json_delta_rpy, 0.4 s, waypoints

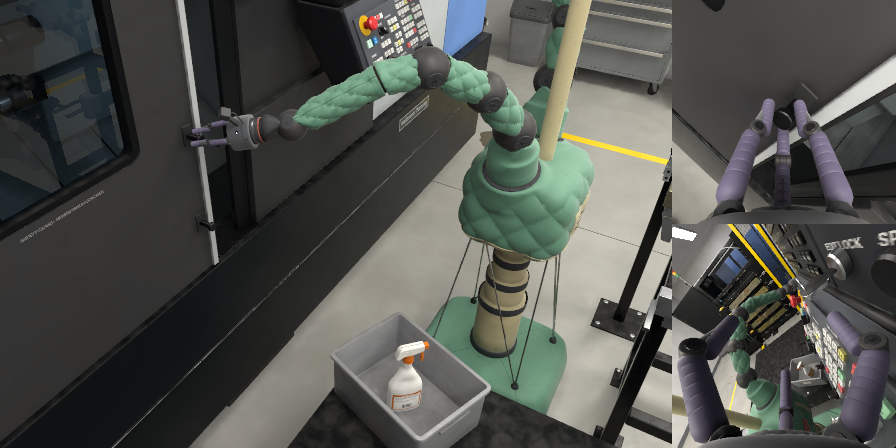R 482 -116 1097, 10 99 -7, 99 -11 -13, 102. L 659 739 875, 89 40 -23, 39 -37 84, 27. Camera -348 1742 1649, 41 -69 -60, -85 -52 1

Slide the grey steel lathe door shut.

{"right": {"position": {"x": 1.8, "y": 0.6, "z": -0.4}, "rotation": {"roll": 0.1, "pitch": 0.0, "yaw": 0.0}}, "left": {"position": {"x": 9.5, "y": -118.9, "z": -2.8}, "rotation": {"roll": -1.2, "pitch": 2.6, "yaw": -10.0}, "grip": 0.16}}
